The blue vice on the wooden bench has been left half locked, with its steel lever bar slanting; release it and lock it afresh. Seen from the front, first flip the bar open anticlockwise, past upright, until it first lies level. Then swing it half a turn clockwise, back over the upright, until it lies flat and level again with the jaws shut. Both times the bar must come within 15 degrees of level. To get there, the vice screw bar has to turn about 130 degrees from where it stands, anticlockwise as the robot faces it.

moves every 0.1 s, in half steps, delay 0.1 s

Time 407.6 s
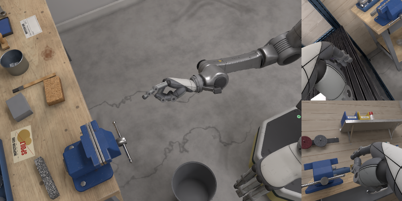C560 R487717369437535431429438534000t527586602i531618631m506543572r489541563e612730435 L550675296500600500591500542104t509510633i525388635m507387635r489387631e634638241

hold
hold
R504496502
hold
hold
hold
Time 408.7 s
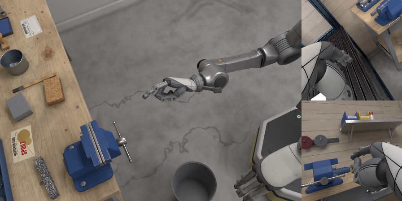C560 R487716369437535431429438534000t527586602i531618631m506543572r489541563e612730436 L550675296500600500591500542104t509510633i525388635m507387635r489387631e635638241

hold
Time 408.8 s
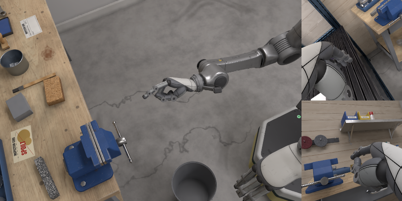C560 R487716369437535431429438534000t527586602i531618631m506543572r489541563e612730436 L550675296500600500591500542104t509510633i525388635m507387635r489387631e635638241

done
